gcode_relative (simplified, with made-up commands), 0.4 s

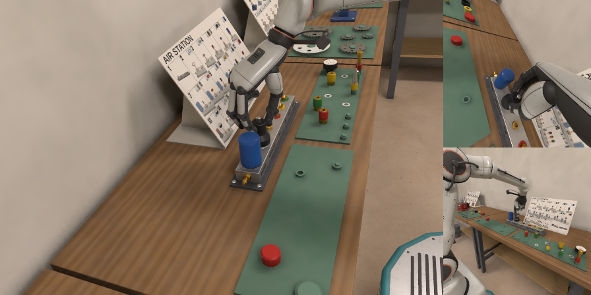R 662 69 102, 0 0 -100, 73 69 0, 26, tips 20 42 176, 33 89 178, 8 90 177, -14 61 80, -31 59 72. Base. Camera 396 801 598, 38 -72 -58, -92 -37 -13

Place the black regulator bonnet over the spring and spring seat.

G91 G1 X0.2 Y0.8 Z0.1 A0.2 B0.0 C-25.1 S11.7
M100 (thumb) -0.1 -4.5 1.3
M100 (index) 0.9 1.8 0.3
M100 (middle) 0.2 2.3 0.4
